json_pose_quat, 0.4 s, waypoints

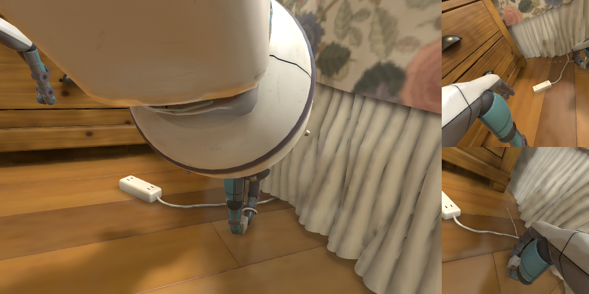R 741 -223 28, -1 0 -100, 100 5 -1, 21, tips 21 34 154, 29 77 155, 6 76 155. L 578 166 238, 0 0 -100, -100 0 0, 119, tips 21 13 152, 30 -130 154, 6 -130 154. Camera 234 -351 362, 89 32 -33, 36 -93 8
{"right": {"position": [0.741, -0.223, 0.028], "rotation": [0.001, -0.690, -0.723, 0.004], "gripper": 0.021, "thumb": [0.021, 0.034, 0.154], "index": [0.029, 0.077, 0.155], "middle": [0.006, 0.076, 0.155]}, "left": {"position": [0.578, 0.166, 0.238], "rotation": [0.000, -0.707, 0.707, 0.000], "gripper": 0.119, "thumb": [0.021, 0.013, 0.152], "index": [0.030, -0.130, 0.154], "middle": [0.006, -0.130, 0.154]}}

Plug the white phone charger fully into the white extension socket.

{"right": {"position": [0.743, -0.206, 0.068], "rotation": [0.001, -0.684, -0.729, 0.004], "gripper": 0.006, "thumb": [0.025, 0.071, 0.140], "index": [0.029, 0.051, 0.145], "middle": [0.007, 0.062, 0.148]}, "left": {"position": [0.578, 0.167, 0.238]}}
